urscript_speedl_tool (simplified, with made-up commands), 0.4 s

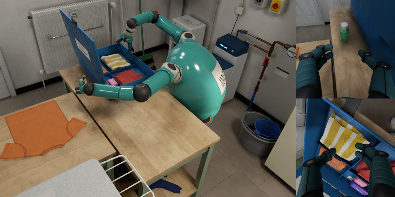R -147 993 1738, -29 95 11, 89 31 -35, 47, tips 0 -33 146, 12 31 147, -12 31 147. L -350 1041 1314, -29 59 75, 93 0 36, 63, tips 0 40 145, 12 -40 147, -12 -40 146. Base. Camera 1925, 3 64 77, 100 -4 0

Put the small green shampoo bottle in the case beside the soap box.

right: speedl(in_tool([0.000, 0.000, 0.000, 0.00, 0.00, 0.00]), a=5)
right: rq_move(160)
right: set_thumb([0.000, 0.000, 0.000])
right: set_index([0.000, 0.000, 0.000])
right: set_middle([0.000, 0.000, 0.000])
left: speedl(in_tool([0.042, -0.017, 0.119, 0.03, 0.04, -0.03]), a=5)
left: rq_move(129)
left: set_thumb([0.000, 0.000, 0.000])
left: set_index([0.000, 0.000, 0.000])
left: set_middle([0.000, 0.000, 0.000])
set_base([0.000, 0.000, 0.000])
